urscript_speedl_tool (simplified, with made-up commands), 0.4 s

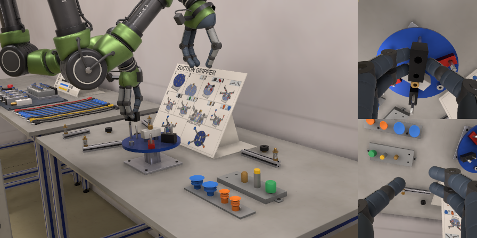R 52 144 1162, 0 100 0, -76 0 65, 30, tips 0 -24 146, 12 23 147, -12 23 147. L -167 324 1376, -2 100 -4, 43 5 90, 15, tips 0 17 145, 12 -15 147, -12 -16 147. Base. Camera 490, -1 25 97, 100 5 0

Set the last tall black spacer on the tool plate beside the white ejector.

right: speedl(in_tool([0.000, 0.000, 0.000, 0.00, 0.00, 0.00]), a=5)
right: rq_move(195)
right: set_thumb([0.000, 0.000, 0.000])
right: set_index([0.000, 0.000, 0.000])
right: set_middle([0.000, 0.000, 0.000])
left: speedl(in_tool([-0.001, 0.001, 0.025, -0.01, -0.01, -0.01]), a=5)
left: rq_move(255)
left: set_thumb([0.000, 0.000, 0.000])
left: set_index([0.000, 0.000, 0.000])
left: set_middle([0.000, 0.000, 0.000])
set_base([0.000, 0.000, 0.000])
